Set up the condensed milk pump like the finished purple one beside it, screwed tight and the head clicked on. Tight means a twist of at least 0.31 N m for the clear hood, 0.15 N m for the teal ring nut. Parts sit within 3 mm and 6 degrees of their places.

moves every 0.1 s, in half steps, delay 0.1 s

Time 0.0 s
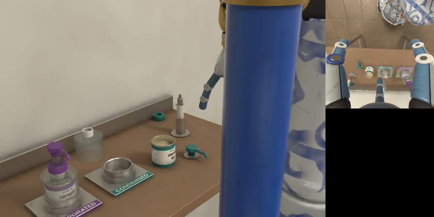C522 R537580439500600500405500469142t500418647i571541647m429541647e551509359

hold
R500494500
R500480500e500482500
R500464500e500464500
R500452500e500454500
R500448500e500456500
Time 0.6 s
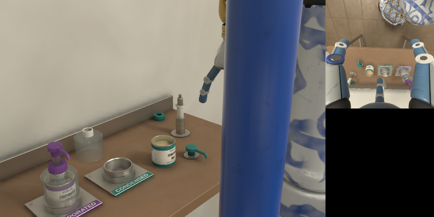C522 R537574439500600500405500469142t500418647i571541647m429541647e551505359

R500452500e500458500
R500464500e500458500
R500482500e499468502
hold
hold
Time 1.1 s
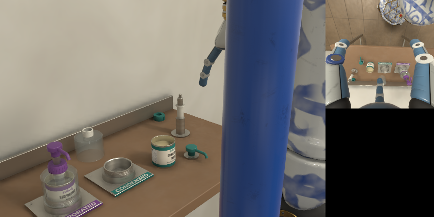C522 R537565439500600500405500469142t500418647i571541647m429541647e551495359

hold
hold
hold
B502497503
B507491508
B514483514
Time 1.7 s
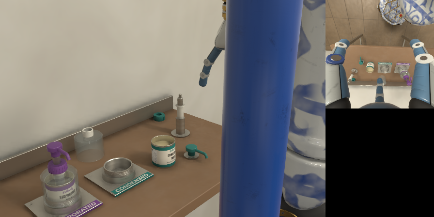C522 R537565439501600500405501469142t500418647i571541647m429541647e551495359

B520475521
B525468528
B530462533
R502500501 B536456538
B540452542
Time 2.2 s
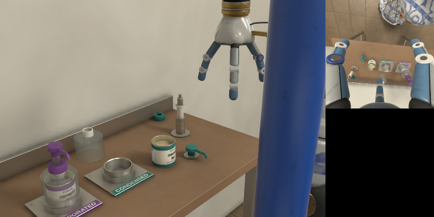C522 R538565453501600500408501461142t500418647i571541647m429541647e559495375

B542449545
B544447546
B545446547
B545446548
B543448546
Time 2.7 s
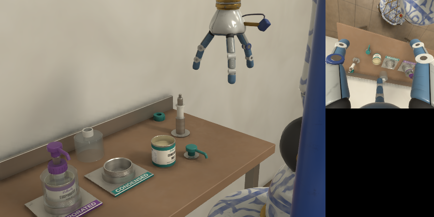C522 R538565480500600500416500447142t500418647i571541647m429541647e571495406

B541450544
B538454540
B534458536
B529464531
B524470526
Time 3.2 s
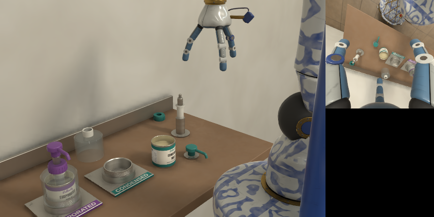C522 R533566505500600500425500434142t500418647i571541647m429541647e577495437

B518478520
B511486512
B505493505
hold
hold
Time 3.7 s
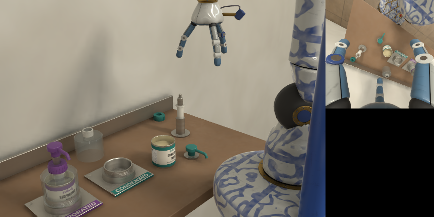C522 R530566515500600500429500429142t500418647i571541647m429541647e578495450

hold
R485514497500492500500t500505500i496498500m504498500
R470530494500484500500t500510500i491495500m509495500
R453556491500472500500t500512500i490494500m510494500
R443576488500464500500t500510500i491495500m509495500
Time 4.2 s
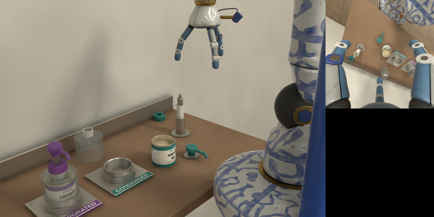C522 R527569514501600500433500426138t500423647i567538647m433538647e576495450

R438586488500460500500t500507500i491495500m509495500
R438588488501460503500t500505500i491495500m509495500
R440590486501460503500t500505500i491495500m509495500
R441592487501460503500t500506500i497498500m503498500
R443594488501460503500t500507500i497498500m503498500
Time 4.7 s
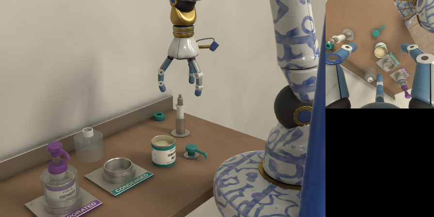C522 R511591511501600500463500407107t500436647i552530647m448530647e557497452

R447596489501460503500t500508500i497498500m503498500
R452596490501460503500t500503501i490494500m510494500
R456592490501462503500t500498500i499500500m501500500
R470576494501472503500t500501500i500500499m500500499e447528515
R487556498501484503500t500509499i490494499m510494499
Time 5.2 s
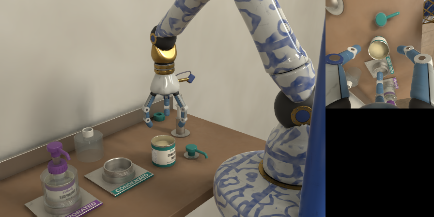C522 R498616508501600499499499400091t500443648i545526647m455526647e538504457

R497530498t500501500i501500500m499500500
Rt500500499i502501500m498501500
hold
hold
hold
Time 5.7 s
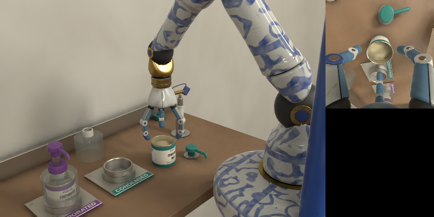C522 R496624508500600500506500400092t500445646i546527647m454527647e533507458

R502512501t500505500i497498500m503498500
R504526501t500508500i490494499m510494499
R504538501t500502500i498499500m502499500
R502542501t500506500i493496500m507496500
R500536500t500499500i502502500m498501500
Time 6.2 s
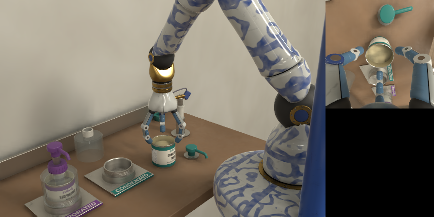C522 R497628508500600500506500400080t500451646i541524646m459524646e531509460

R500526500t500502500i497499500m503499500
R500514500t500505500i496498500m504498500
R500506500t500505500
R500502500t500505500i496497500m504497500
Rt500500501i499499500m501499500
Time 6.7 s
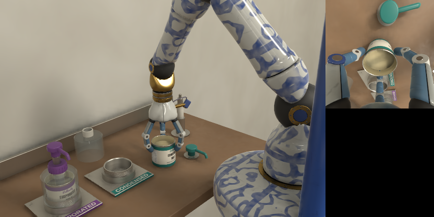C522 R497635508500600500506500400073t500455646i538522646m461523646e528511463

Rt500508499i489493498m511493498
Rt500520495i475485492m526485492
Rt500530490i463479483m538478483
Rt500527491i466481485m534480485
R500498500t500522494i472484490m528484490
R500486500t500519495i476486492m525485492
R497472498t500517496i478487493m523487493
R482456488500496500500t500515496i479488493m521487493
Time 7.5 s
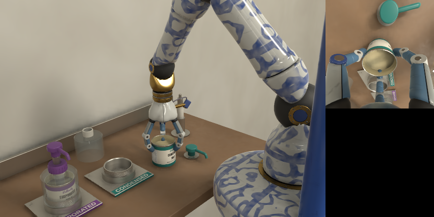C522 R497634508500600500506500400067t500459646i536521646m463521646e528511462

R462446477500494500500i480488494m520488494
R443444467500492500500i480489494e503492463
R431448459500492500500
R423454453500492500500t500516496i479488493m521488493
R420460454500492500500m522488493
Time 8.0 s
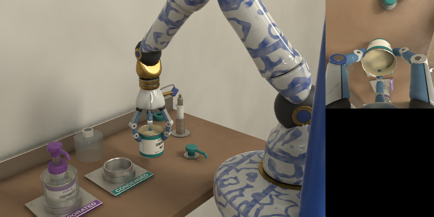C522 R485621501500600500511500401068t500458646i536520646m463521646e530508455

R420470454500490500500
R423482456500492500500
R438498463499494502500
R454514475499494502500e469522489
R477522487
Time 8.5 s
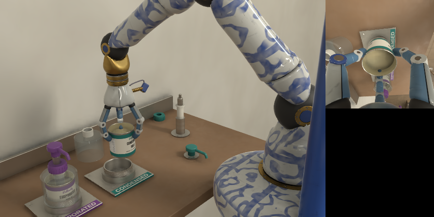C522 R465616490500600500518500402068t500458646i536520646m463521646e524512450

R492524494
R500514500
R502504501
hold
hold
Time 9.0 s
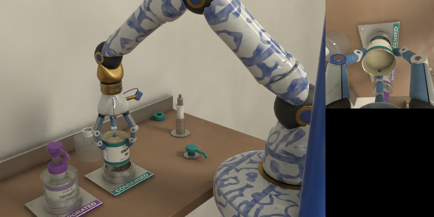C522 R462621488500600500519500402068t500458646i536520646m463521646e520515449

hold
R501506498
R502516497
R503522499
R502524501
R500530500
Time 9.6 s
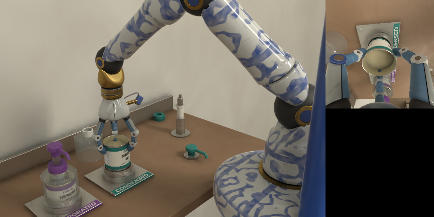C522 R463624488500600500519500402068t500458646i536520646m463521646e519516450

R500536500
R500530500
R502520501
R503510499m521487493
R501504498
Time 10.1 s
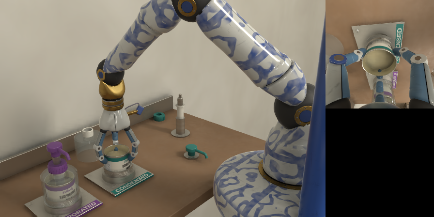C522 R463632488500600500519500402068t500458646i536520646m463521646e516519451

hold
R500498500
Rt500517496i478489493
hold
R500500500t500513498i483491496m516490496
Rt500504499i494497499m506497499
Rt500499500i501500500m499500500
Rt500499500m499501500
Rt500498500i501501500m499501500
Rt500498500i502501500m498501500
Rt500497500i503502500m497501500
hold
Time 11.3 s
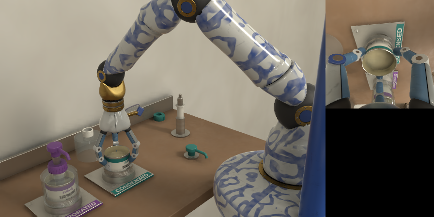C522 R463633488500600500519500402075t500454646i539522646m460522646e515519451

Rm499501500
hold
R500496500t500498500i503502500m498502500
R500482500500498500500t500492500i507505500m493504500
R497464505500494500500t500487500i512507500m488507500
R487446520500492500500t500485500i513508500m487508500
R473438537500490500500e501500510
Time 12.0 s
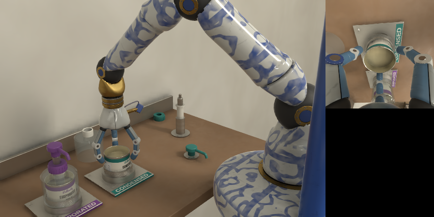C522 R462629488500600500521500402091t500446647i546527647m453527646e517518451

R457444553500488500500m495503500
R447458566500486500500i502501500
R443470575500486500500
R442478577500488500500
R439486577500488500500
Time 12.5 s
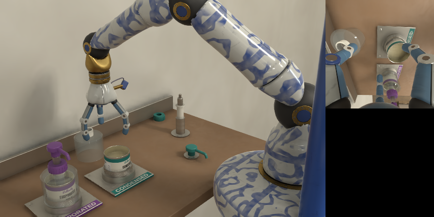C522 R451616503500600500532500405113t500436646i556532647m444532647e513523459

R440494576501488503500
R448502567501488503500
R460510553501490503500
R475522531
R489528512
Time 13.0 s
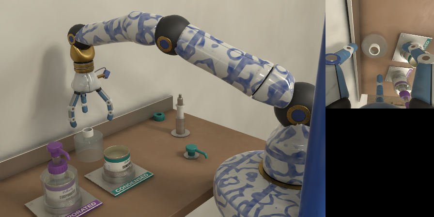C522 R437615520500600500542500409113t500436646i556532647m444532647e504545475

R498518503
hold
R500500500
hold
hold
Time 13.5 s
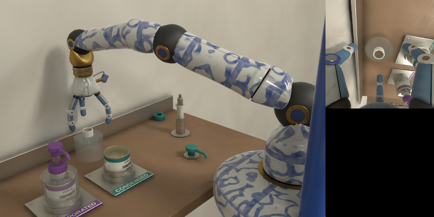C522 R436619522500600500542500409113t500436646i556532647m444532647e504548477

hold
R496512499t500505500i496497500m504498500
R494526498t500510501i490494501m510494501
R496538499t500503500i498499500m502499500
R498544499t500504500i493496500m507496500
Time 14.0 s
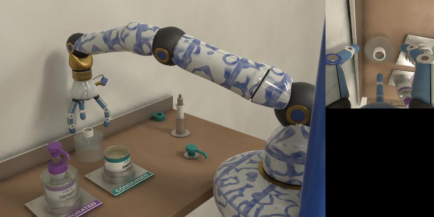C522 R435622522500600500542500409100t500442647i550529647m450529647e503550477

R500548500t500514499i481489498m519489498
R500546500t500498500i500500499m500500499e491518496
R500536500t500495500i506504500m494504500
R500528500t500494500i498499500m501499500
R499520502t500506500i486492499m514492499
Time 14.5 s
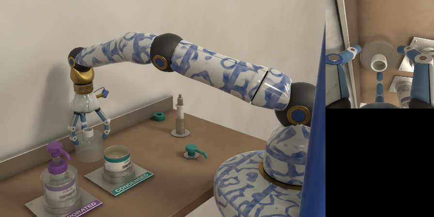C522 R435633522500600500542500409096t500442647i548528647m452528647e501554477

R500506500t500509500i486492499m514492499
Rt500508500i485492499m515492499
Ri484493498m516492498
Rt500509500i483492498m517492498
Rt500510499i482492497m519491497
Rt500511499i481491497m520491497
Rt500512499i479490496m521490496
R500496500t500513499i478490496m522489496
R502480501500498500500t500514499i477489496m523489496
R505456496500494500500t500515499i476488495m524488495
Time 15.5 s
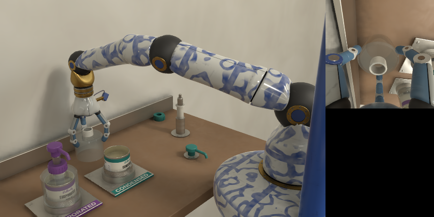C522 R435635522500600500542500409087t500445647i543523646m456524646e501555477

R514430483500490500500t500516499i475488495m526487495
R525414466500488500500t500517499i474487494m527487494
R539414452500486500500t500518498i472487493m528486493
R550424439501484498500t500519498i472486493m529486493e540398443
R558436431499484497500t500518498i472487493m528486493e547404437
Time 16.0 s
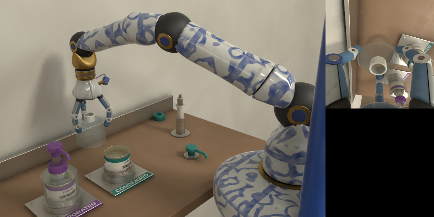C522 R440617516499600500550501413087t500445647i543523646m456524646e506538471

R561446426499486497500t500517499i473487494m527486494
R564456422498486499500
R566468419498484499500t500516499i474488494m526487494
R561488426499486497500
R551506438499488497500
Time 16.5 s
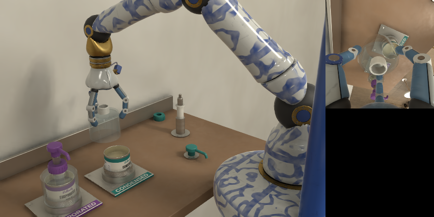C522 R456605496499600500562501421087t500445647i543524647m456524646e522514456

R532522463499492497500
R513530484
R502522497
R500508500
hold
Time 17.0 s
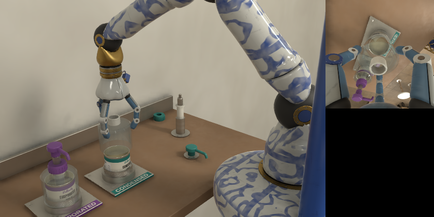C522 R463609487500600500566500425087t500445647i543524646m456524646e527510452

hold
hold
R502508501
R503518502e493506496
R502532501e486510496
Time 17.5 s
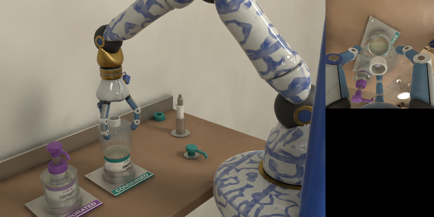C522 R463610487500600500566500425087t500445647i543524646m456524646e527510452

R500544500
R500552500
R500554500e485514519
R500544500e492510523
R502530501e495508518
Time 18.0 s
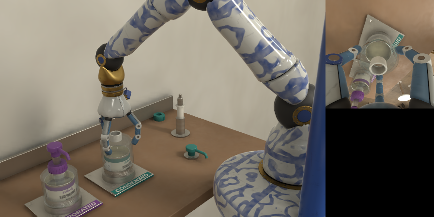C522 R463623487500600500566499425087t500445647i543524646m456524646e522514454

R500516500e499504512
Re502500508
hold
hold
hold
R500502500500524500500
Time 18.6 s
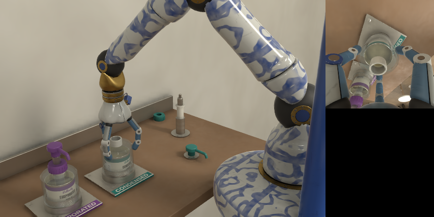C522 R463626488500600500566500425087t500445647i543523646m456524646e521515457

R500502500500552500500
R502502501500580500500
R502502501500598500500i474489495m526488495
R501502503500606500500e485508468
R501502503501606498500
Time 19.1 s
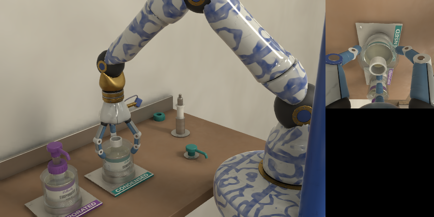C522 R463626487499600500520500402087t500445647i543524646m456524646e520515454

R501502503499606497500
R502502504498608499500t500516499i473487494m528486494
R503502502500608500500e485512468
R503502502501608498500
R503502502499608497500
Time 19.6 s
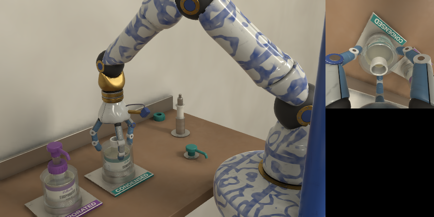C522 R462626488499600500430500428086t500447647i542526647m456526647e517518446

R503502502498608499500t500514499i474486494m527486494
R503502502498608499500e484520470
R503504502498608499500
R503504502498606499500
R503504502498606499500e483522472
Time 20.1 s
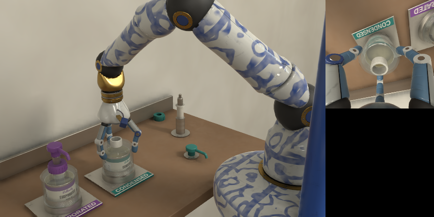C522 R462626488500600501402499518086t500447647i543525647m456526646e513522439

R503504499498608499500
R503502499498608499500t500513499i473488494m524485495
R503504499498608499500e484526473
R503504499498606499500m525485495
R501504498498606499500t500515498i472488493m526485494
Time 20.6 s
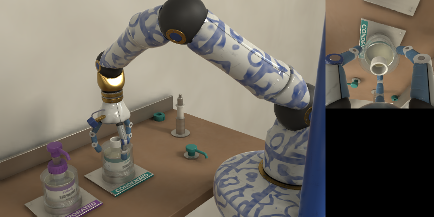C522 R462626489500600501460499591087t500447647i544525647m457526646e509528431

R501504498498608499500e485528476
R501504498498608499500
R502504497498606499500e487530477
R501502498499606502500
R499502497500608500500t500514499i474489495m525486495
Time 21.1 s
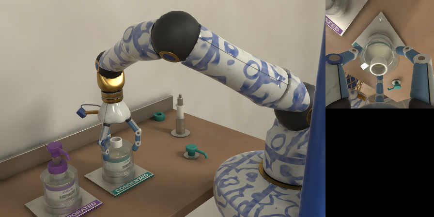C522 R463627489501600500553499585086t500446647i543525646m457525646e505535425

R499504497498608499500e486530481
R498504499497606501500
R498504499499606502500e489530483
R498504499500608500500
R498504499500608500500
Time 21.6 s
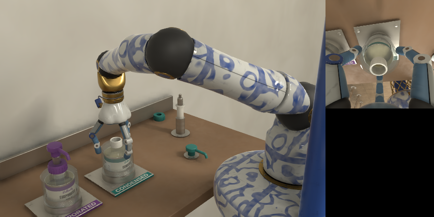C522 R463627488500600500600500505087t500446647i543525646m456525646e502542421

R497504501500604500500e492528487
R497502501500588500500
R497504501500564500500t500510500i481491497m520490497
R498504503500536500500t500503500i493497500m507496500
Rt500499500i501500500m499500500
